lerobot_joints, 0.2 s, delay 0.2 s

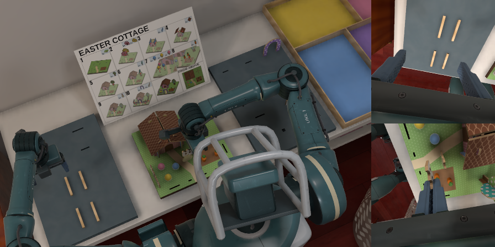R joints 93 19 -93 108 -88 87 -2, 377 -11 150, 0 0 -100, 100 1 0, 3. L joints 127 68 -125 93 -77 89 21, 451 419 216, 0 0 -100, 1 -100 0, 90. Torso joints 380. Base. Camera -272 242 1614, 45 -16 -88, -41 -91 -4
{"right_j1.pos": 93.5, "right_j2.pos": 18.7, "right_j3.pos": -93.1, "right_j4.pos": 107.5, "right_j5.pos": -87.5, "right_j6.pos": 87.4, "right_j7.pos": -1.7, "right_grip.pos": 2, "left_j1.pos": 126.9, "left_j2.pos": 67.6, "left_j3.pos": -125.2, "left_j4.pos": 93.1, "left_j5.pos": -76.9, "left_j6.pos": 88.8, "left_j7.pos": 21.5, "left_grip.pos": 82, "t1.pos": 379.6, "forward.pos": 0.0, "left.pos": 0.0, "turn_left.pos": 0.0}

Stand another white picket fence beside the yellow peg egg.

{"right_j1.pos": 89.0, "right_j2.pos": 4.3, "right_j3.pos": -96.3, "right_j4.pos": 101.4, "right_j5.pos": -92.4, "right_j6.pos": 83.9, "right_j7.pos": 6.9, "right_grip.pos": 0, "left_j1.pos": 126.9, "left_j2.pos": 67.7, "left_j3.pos": -125.1, "left_j4.pos": 93.1, "left_j5.pos": -76.8, "left_j6.pos": 88.8, "left_j7.pos": 21.5, "left_grip.pos": 82, "t1.pos": 379.6, "forward.pos": 0.1, "left.pos": 0.0, "turn_left.pos": 0.0}
